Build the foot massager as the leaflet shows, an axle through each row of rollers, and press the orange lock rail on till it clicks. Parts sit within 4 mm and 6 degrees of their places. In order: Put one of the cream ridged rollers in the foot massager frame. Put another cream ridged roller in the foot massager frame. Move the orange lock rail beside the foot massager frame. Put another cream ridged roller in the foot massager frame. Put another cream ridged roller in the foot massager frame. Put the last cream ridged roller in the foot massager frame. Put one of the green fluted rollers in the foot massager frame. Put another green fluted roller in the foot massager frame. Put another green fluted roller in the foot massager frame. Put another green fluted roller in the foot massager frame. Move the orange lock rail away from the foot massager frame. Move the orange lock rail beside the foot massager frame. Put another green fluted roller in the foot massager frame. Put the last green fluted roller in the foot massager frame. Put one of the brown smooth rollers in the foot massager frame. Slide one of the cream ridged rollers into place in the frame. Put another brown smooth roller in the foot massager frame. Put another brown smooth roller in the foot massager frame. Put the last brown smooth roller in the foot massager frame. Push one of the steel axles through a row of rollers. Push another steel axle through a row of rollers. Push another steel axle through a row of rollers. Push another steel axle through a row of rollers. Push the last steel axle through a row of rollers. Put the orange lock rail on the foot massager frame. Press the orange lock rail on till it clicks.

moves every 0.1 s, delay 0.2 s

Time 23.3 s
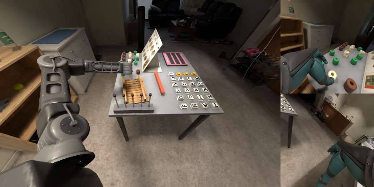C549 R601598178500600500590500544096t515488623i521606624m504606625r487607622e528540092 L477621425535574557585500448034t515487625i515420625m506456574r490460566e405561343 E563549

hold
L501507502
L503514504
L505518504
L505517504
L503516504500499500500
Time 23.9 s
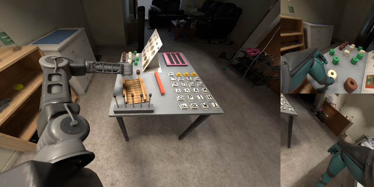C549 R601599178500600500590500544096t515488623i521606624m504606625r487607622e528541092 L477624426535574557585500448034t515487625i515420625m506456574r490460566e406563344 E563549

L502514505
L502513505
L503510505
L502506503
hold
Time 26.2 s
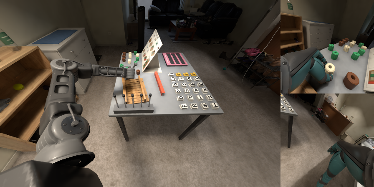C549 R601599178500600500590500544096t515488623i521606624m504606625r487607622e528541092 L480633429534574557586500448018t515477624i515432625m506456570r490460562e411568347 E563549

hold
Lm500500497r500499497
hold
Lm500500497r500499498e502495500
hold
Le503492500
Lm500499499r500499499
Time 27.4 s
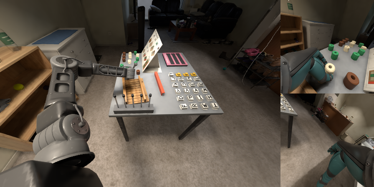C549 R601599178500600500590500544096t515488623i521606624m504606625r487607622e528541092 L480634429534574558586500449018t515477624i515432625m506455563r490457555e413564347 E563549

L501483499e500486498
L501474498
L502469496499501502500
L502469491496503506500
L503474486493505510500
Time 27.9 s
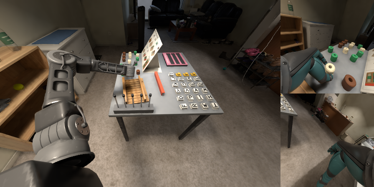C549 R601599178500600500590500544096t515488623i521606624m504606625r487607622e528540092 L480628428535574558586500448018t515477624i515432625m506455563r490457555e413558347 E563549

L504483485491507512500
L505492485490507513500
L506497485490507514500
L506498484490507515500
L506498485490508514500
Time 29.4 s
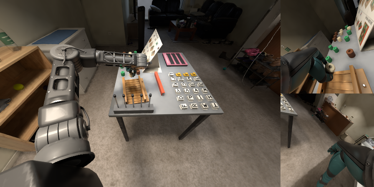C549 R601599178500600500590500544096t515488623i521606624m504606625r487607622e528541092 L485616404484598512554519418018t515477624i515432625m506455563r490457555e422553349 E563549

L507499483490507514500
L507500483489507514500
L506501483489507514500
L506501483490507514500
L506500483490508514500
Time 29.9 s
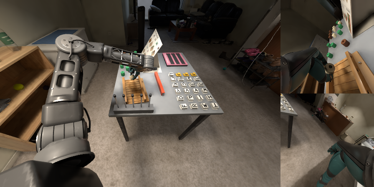C549 R601599178500600500590500544096t515488623i521606624m504606625r487607622e528540092 L488615394458591497537514408018t515477624i515432625m506455563r490457555e435543349 E563549

L507500484490508514500e527484495
L506501484490507514500e530482493
L506503484490506514500e529487494
L505507486491506512500
L504517490493505509500
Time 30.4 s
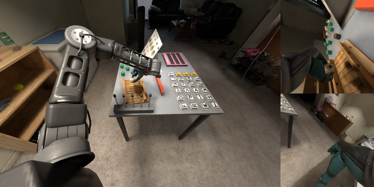C549 R601599178500600500590500544096t515488623i521606624m504606625r487607622e528540092 L490615385436576490522506403018t516476624i515432625m506455563r490457555e449536346 E563549

R499500500 L502525495496503505500
L500525498
L500519500
L500511500
hold
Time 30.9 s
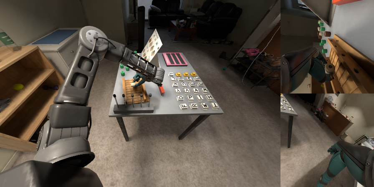C549 R601599178500600500590500544096t515488623i521606624m504606625r487607622e528540092 L490624381427567488516500401018t516476624i515432625m506455563r490457555e457539347 E563549

hold
hold
L499501500
L499503500
L498505501
L499506501
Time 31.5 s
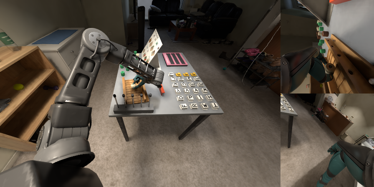C549 R601599178500600500590500544096t515488623i521606624m504606625r487607622e528540092 L491626381427567488516500401018t516476624i515432625m506455563r490457555e457540347 E563549

L499506500
L499505499
L499504499
L500504500
hold
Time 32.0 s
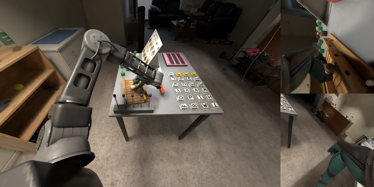C549 R601599178500600500590500544096t515488623i521606624m504606625r487607622e528540092 L490629381427567488516500401018t516476624i515432625m506455563r490457555e457541347 E563549

L501501500
L500501500
hold
L500501500
L501501500
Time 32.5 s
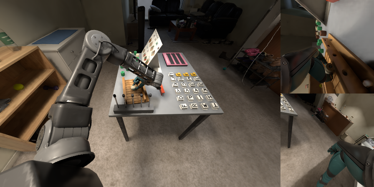C549 R601599178500600500590500544096t515488623i521606624m504606625r487607622e528540092 L490630381427567488516500401018t516476624i515432625m506455563r490457555e458541348 E563549

L501502500
hold
L500501500
L499502500
hold
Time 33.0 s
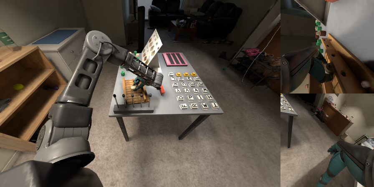C549 R601599178500600500590500544096t515488623i521606624m504606625r487607622e528540092 L490630381427567488516500401018t515476624i515432625m506455563r490457555e458542348 E563549

L500500500
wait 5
Lt501493499i501507499
Lt499500500i500501500
Lt500502500i500498500
Lt500504500i500496500
Lt500507500i500492500m500501503r500501503
Li500492500m500501507r500502506
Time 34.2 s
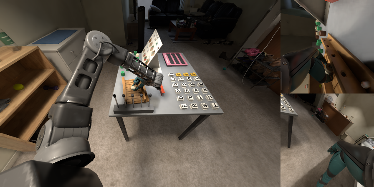C549 R601599178500600500590500544096t515488623i521606624m504606625r487607622e528540092 L490631381427567488516500401021t514479625i515430626m506455563r490457555e458542348 E563549

Lt500503500i500495500m500502507r500503507
Lt501500500i500499500m500500506r500502506
Lm500500505r500500505
Lr500500503
Lm500500503
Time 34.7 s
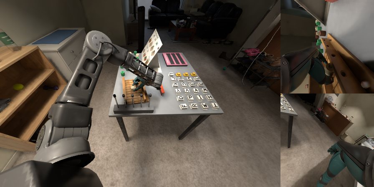C549 R601599178500600500590500544096t515488623i521606624m504606625r487607622e528540092 L490631381427567488516500401029t515484625i515423626m506457571r490460563e458542348 E563549

Lr500500501
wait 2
L502492500
L504483500t500501500i500499500
L506475501
L506473503501500499500
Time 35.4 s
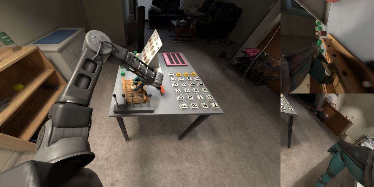C549 R601599178500600500590500544096t515488623i521606624m504606625r487607622e528540092 L491629381427567488516500401029t515484625i515423626m506457574r490460566e458541348 E563549

L503472510503498496500
L498475518505496491500
L492482525507495487500
L488490528509495485500t500501500i500499500
L485495529509495485500
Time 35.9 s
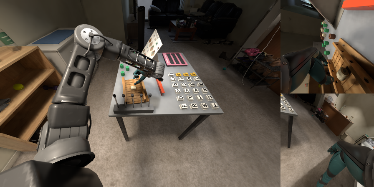C549 R601599178500600500590500544096t515488623i521606624m504606625r487607622e528540092 L492616387434574489519503402030t515484625i515422626m506457574r490460566e453537346 E563549

L485496528510495484500
L486496528510495484500
L487496528510494484500
L487495528509494485500
L487495528509495484500
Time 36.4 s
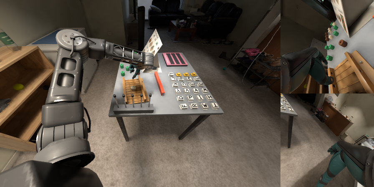C549 R601599178500600500590500544096t515488623i521606624m504606625r487607622e528540092 L486614401458591497530511405031t515485625i515421626m506457574r490460566e435541348 E563549

L487496529510495484500e472517498
L487496529510494484500t500501500i500499500e476515497
L487495529510494485500e479512496
L487496528509495485500e481508495
L486496528510495484500e484501494
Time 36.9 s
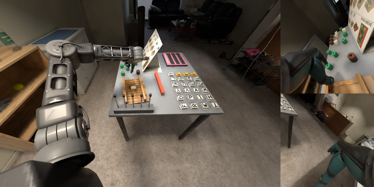C549 R601599178500600500590500544096t515488623i521606624m504606625r487607622e528540092 L481611417485598509544515411032t515485625i515421626m506457574r490460566e421549347 E563549

L486497528510494484500e487497493
L486496527510494484500e489494493
L486496527509495484500e490495494
L486496528509495484500e492497496
L487500531509494484500t500501500i500499500e495503498
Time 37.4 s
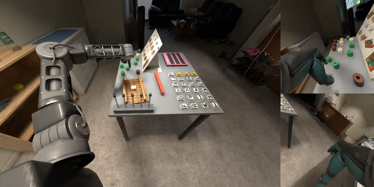C549 R601599178500600500590500544096t515488623i521606624m504606625r487607622e528540092 L475609433514595526557514419032t515486625i515420626m506457574r490460566e412549344 E563549

L488504535510494484500
L490508539510494485500
L493511542509495486500
L495514544508496486500
L497516545508496487500
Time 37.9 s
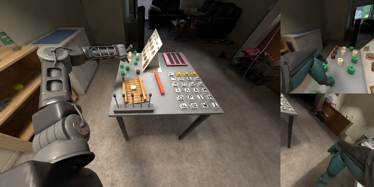C549 R601599178500600500590500544096t515488623i521606624m504606625r487607622e528540092 L471610450533585541567509427033t515487625i515420626m506457574r490460566e411553345 E563549

L498518544508496489500
L498519541507496490500
L498519538506496491500
L499515530505496493500
L500511521504497495500
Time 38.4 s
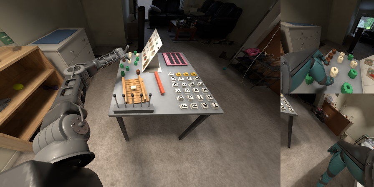C549 R601599178500600500590500544096t515488623i521606624m504606625r487607622e528540092 L470619474548570553574502432033t515487625i515420626m506457574r490460566e423584351 E563549

L500505512
L500503505501499499500
hold
hold
L501505501
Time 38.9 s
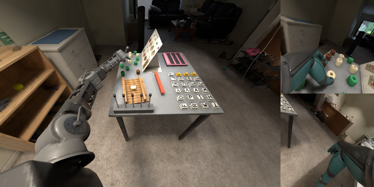C549 R601599178500600500590500544096t515488623i521606624m504606625r487607622e528540092 L470622480550566557575500434033t515487625i515420626m506457574r490460566e432590352 E563549

L503511503
L504515504
L504515505
L503514505
L503512505
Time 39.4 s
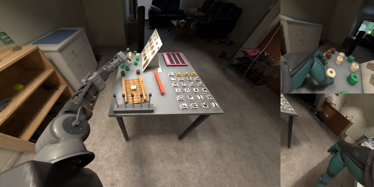C549 R601599178500600500590500544096t515488623i521606624m504606625r487607622e528540092 L471626482550566557575500434033t515487625i515420626m506457574r490460566e436591352 E563549

L503510505
L504509505
L503506503
L501502501500500500500
L499500500
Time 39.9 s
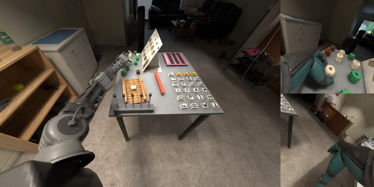C549 R601599178500600500590500544096t515488623i521606624m504606625r487607622e528540092 L473632484550566557575500434033t515487625i515420626m506457574r490460566e446592352 E563549

hold
Lt500495500i500505500
hold
Lt500495500i500505500
Lt500495500i500506500
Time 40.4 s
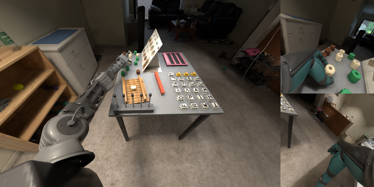C549 R601599178500600500590500544096t515488623i521606624m504606625r487607622e528540092 L473632484550566557575500434030t515485625i515422626m506457574r490460566e447592352 E563549

Lt500496500i500506500
Lt500496500i500506500
Lt500495500i500506500
Lt500495500i500506500
Lt500497499i500503499
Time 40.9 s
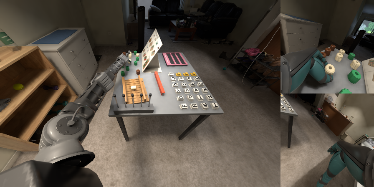C549 R601599178500600500590500544096t515488623i521606624m504606625r487607622e528540092 L473632484550566557575500434020t515478625i515430626m506457574r490460566e447592352 E563549

Lt501492498i501508498m500500498r500500499
Lt501487496i502513496m500500497r500500497
Lt501485496i502515496m500500497
Lt501485497i502515496m500500497r500500497
L500499500m500500497r500500497
L500492498m500500497
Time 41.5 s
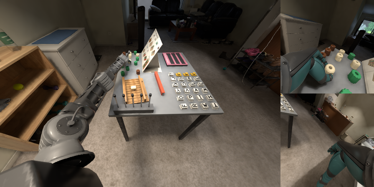C549 R601599178500600500590500544096t515488623i521606624m504606625r487607622e528540092 L473632484550566557575500434017t515476624i515432625m507457571r490460563e447592352 E563549

L500484495m500500497r500500497
L500475492
L500469489m500500497r500499497
L501466484498502503500e466483499
L503467479496503506500m500500497r500499498
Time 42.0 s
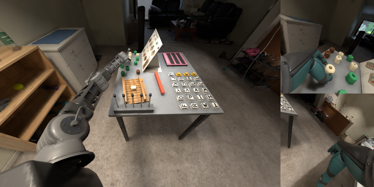C549 R600599178500600500590500544096t515488623i521606624m504606625r487607622e528540092 L473624482549566557576500434017t515476624i515432625m507457567r490460559e440592352 E563549

L504475476493505511500
L504486475491506514500m500499498r500499498
L503493475490506516500
L503497475490507516500
L502498475490507516500
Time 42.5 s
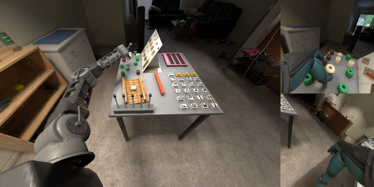C549 R601600178500600500590500544096t515488623i521606624m504606625r487607622e528541092 L474613470541578547570506429017t515476624i515432625m507456563r490458556e426584351 E563549

L502497475491507516500
L503497476491506516500
L504498476490506516500
L505498476490506515500
L505498476490506515500
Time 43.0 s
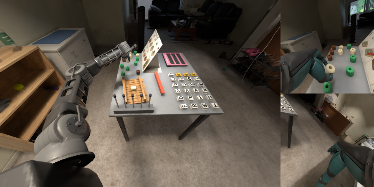C549 R601600178500600500590500544096t515488623i521606624m504606625r487607622e528540092 L474613457520593531559513421017t515476624i515432625m507456563r490458556e422579351 E563549

L504498476491506516500
L504499476491507516500
L505498476491507516500
L505499477490506516500
L505499476490506516500
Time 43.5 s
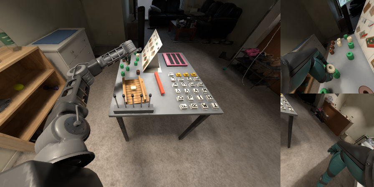C549 R601600178500600500590500544096t515488623i521606624m504606625r487607622e528540092 L475612444496599515546515412017t515476624i515432625m507456563r490458556e423579351 E563549

L505500475490506516500
L504500475491506516500
L505500475491506516500
L504500475490506516500
L504500474490506516500
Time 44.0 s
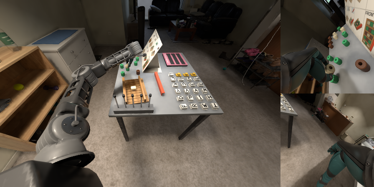C549 R601600178500600500590500544096t515488623i521606624m504606625r487607622e528540092 L476612431468595501532512406017t515476624i515432625m507456563r490458556e427582352 E563549

L503500473491506516500
L503501473491506515500
L503505477493504512500e502495501
L503509481494503509500e500487502
L502510484496502507500e498482502
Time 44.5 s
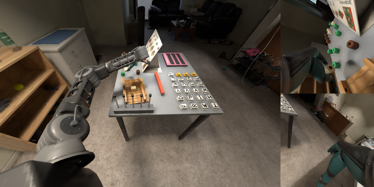C549 R601600178500600500590500544096t515488623i521606624m504606625r487607622e528540092 L477611417443582492519504402017t515476624i515432625m507456563r490458556e430584352 E563549

L501515484496502505500e497487501
L501521484498501503500e496494500
L501525485
L500520488
L499513492
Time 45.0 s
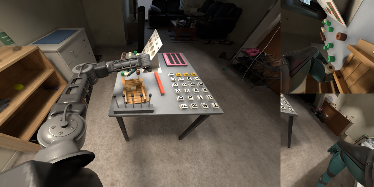C549 R601599178500600500590500544096t515488623i521606624m504606625r487607622e528541092 L478620407435575490515501401017t515476624i515432625m507456563r490458556e429578353 E563549

L500506497
hold
hold
hold
L500501500
L500504500
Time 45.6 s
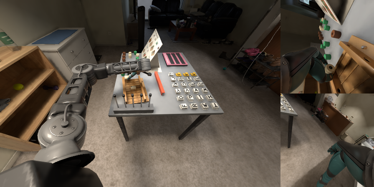C549 R601599178500600500590500544096t515488623i521606624m504606625r487607622e528540092 L477623406435576490516500401017t515476624i515432625m507456563r490458556e428578353 E563549

L500505500
L499506500
L499506500
L499506501
L500505501
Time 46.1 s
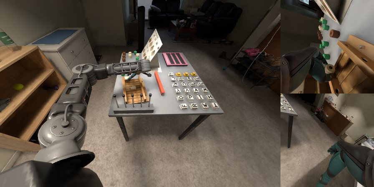C549 R601599178500600500590500544096t515488623i521606624m504606625r487607622e528540092 L477626405435575490516500401017t515476624i515432625m507456563r490458556e428579353 E563549

L500505500
L500505499
L500505499
L500504500
hold
